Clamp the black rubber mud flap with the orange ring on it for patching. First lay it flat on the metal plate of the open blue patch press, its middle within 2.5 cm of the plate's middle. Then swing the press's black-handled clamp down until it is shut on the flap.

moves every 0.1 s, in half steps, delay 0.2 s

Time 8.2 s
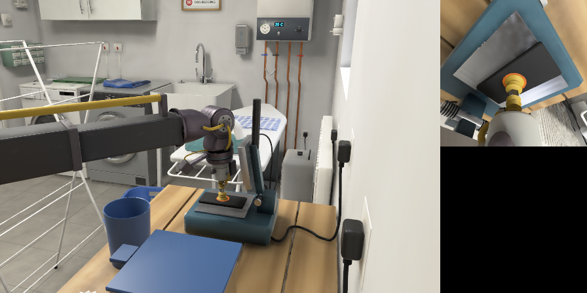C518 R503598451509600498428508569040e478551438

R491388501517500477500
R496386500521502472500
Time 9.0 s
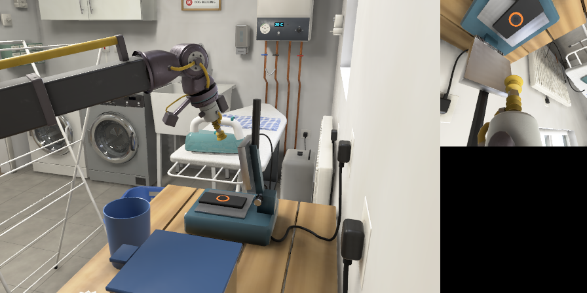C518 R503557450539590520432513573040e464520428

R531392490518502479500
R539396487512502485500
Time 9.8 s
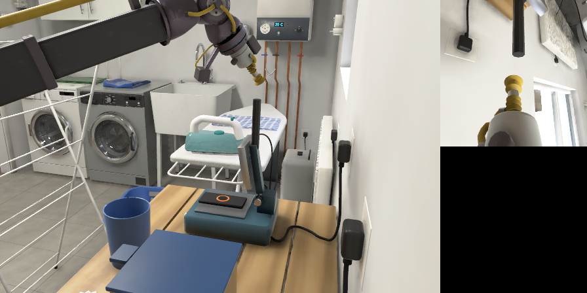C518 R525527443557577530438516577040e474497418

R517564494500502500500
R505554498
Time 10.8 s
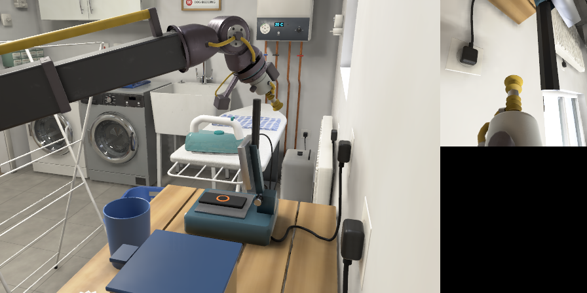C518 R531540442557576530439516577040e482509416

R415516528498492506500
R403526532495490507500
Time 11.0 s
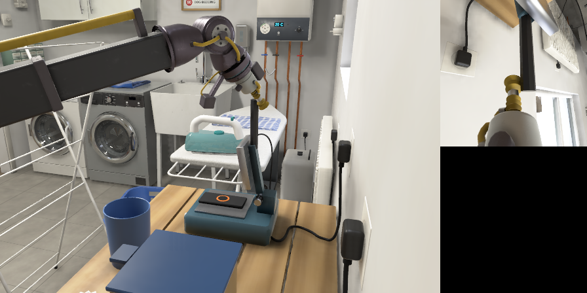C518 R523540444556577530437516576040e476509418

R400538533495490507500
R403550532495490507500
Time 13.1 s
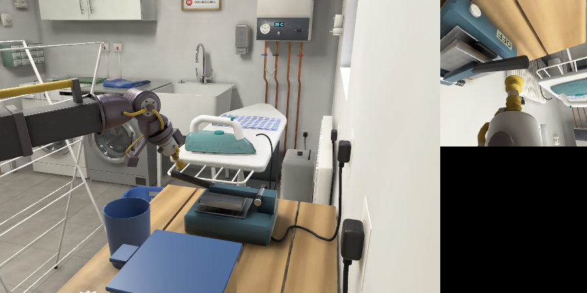C518 R477580460540586532423513563040e438540429

R456400464508500490500
R459420468507500492500
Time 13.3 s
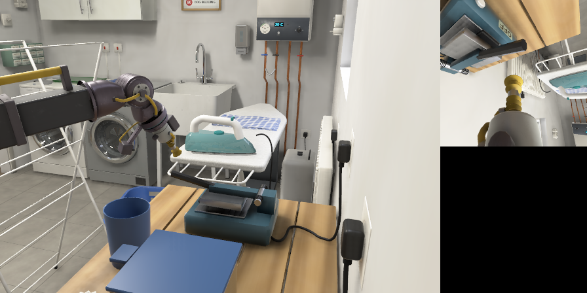C518 R475570458542584533423513563040e435532426

R469442476505500493500
R483468487
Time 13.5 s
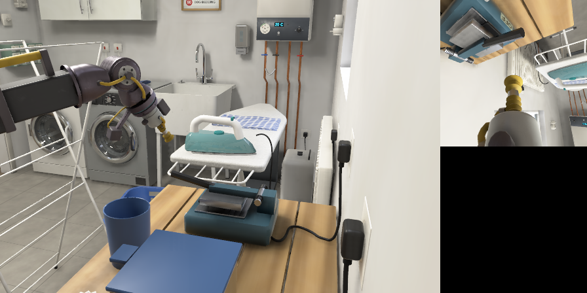C518 R470560454545582536424514563040e429525422

R493488495501500498500
hold
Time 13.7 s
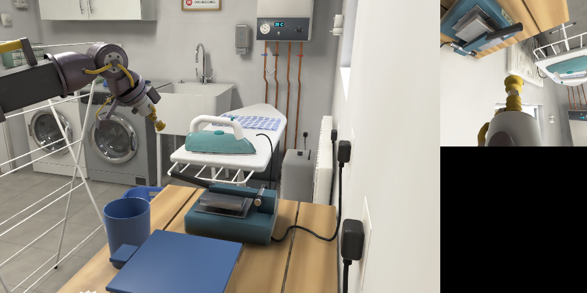C518 R467553452547580537424515564040e425520419

hold
hold
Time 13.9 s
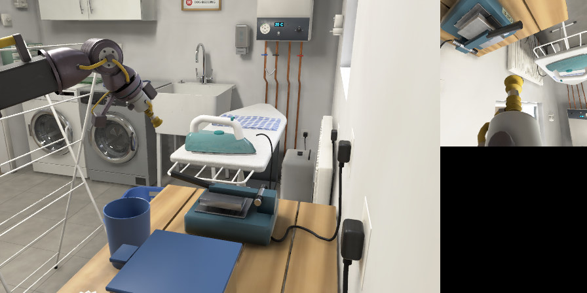C518 R466552451547580537424515564040e424519418

hold
hold
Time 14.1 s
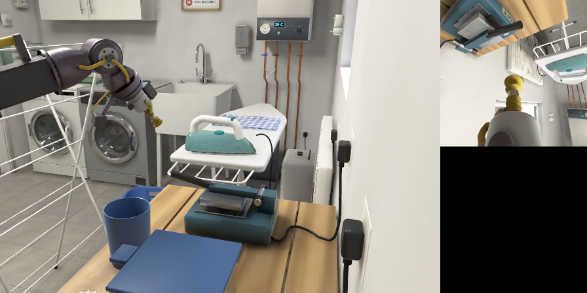C518 R466552451548580537424515564040e424519418

hold
hold
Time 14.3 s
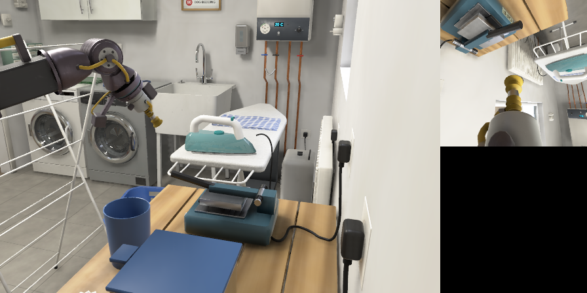C518 R466552451548580537424515564040e424519418

hold
hold
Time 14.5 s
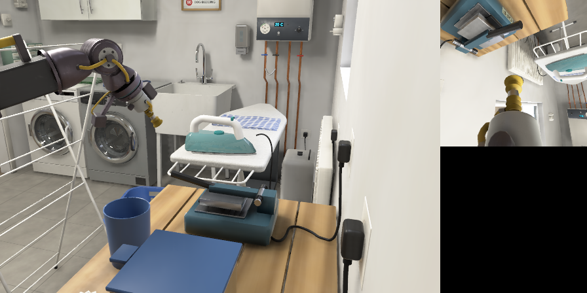C518 R466552451548580537424515564040e424519418

hold
hold
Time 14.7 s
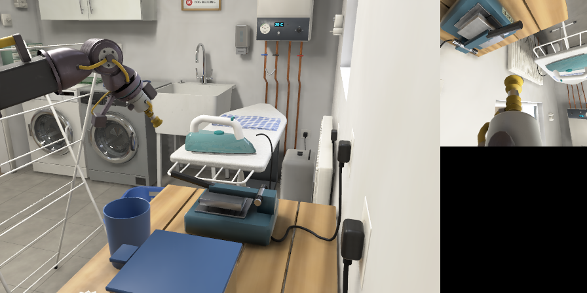C518 R466552451548580537424515564040e424519418

done
